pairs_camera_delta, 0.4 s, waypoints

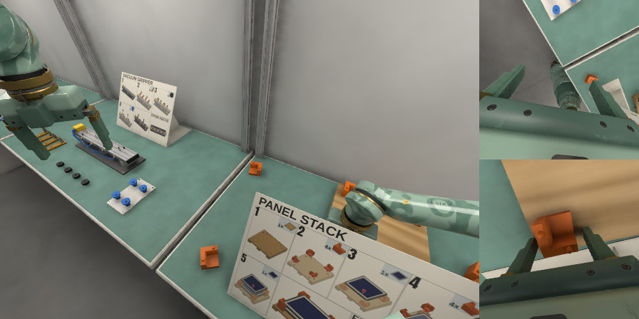R 291 248 576, 2 74 67, 85 34 -40, 76. L -345 -24 411, 0 75 67, 96 -18 20, 110. Base. Camera 617, 0 -75 -66

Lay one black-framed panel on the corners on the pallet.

R: position x=-1 y=-16 z=-14 rotation rx=-0.2 ry=-0.2 rz=+0.1 | L: position x=+0 y=+0 z=+0 rotation rx=-0.3 ry=+0.0 rz=+0.0 | base forward=+0 left=+0 turn_left=+0.0
